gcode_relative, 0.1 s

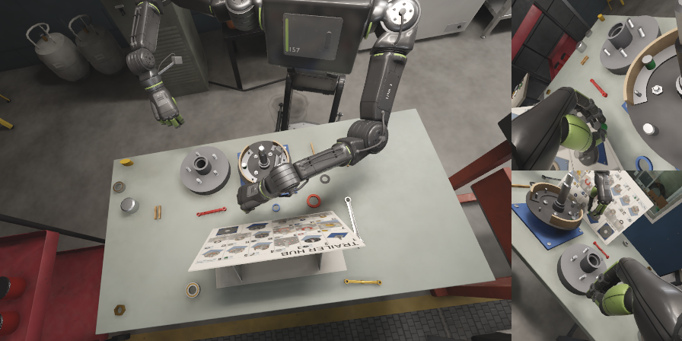R 355 -402 1012, 1 0 -100, 76 65 1, 0, tips 15 50 121, 23 47 124, 5 47 123, -10 42 57, -22 41 52. L 558 -77 943, 12 3 -99, -24 97 0, 6, tips 16 -34 124, 24 -56 125, 6 -55 125, -10 -42 58, -22 -41 53. Base. Camera 763 86 1761, -35 -21 -91, -28 95 -11

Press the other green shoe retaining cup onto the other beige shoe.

T2 G91 G1 X-7.3 Y2.5 Z12.4 A-0.5 B-0.1 C6.0 S0.0
T2 M100 (thumb) -0.8 -1.2 -0.1
